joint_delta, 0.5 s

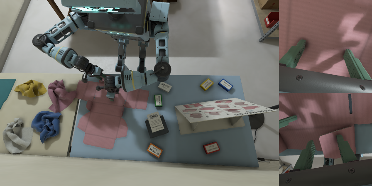R joints 120 45 -90 123 92 -66 76, 428 -90 46, 0 39 -92, 2 -92 -39, 45. L joints 119 17 -91 90 88 -80 -16, 525 5 16, 0 -14 -99, -100 -2 0, 80. Torso joints 306. Base. Camera 809 312 980, -32 -12 -94, -20 98 -6

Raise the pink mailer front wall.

R605462440569459319619487 L492499494498492509498500 T499 B500500500
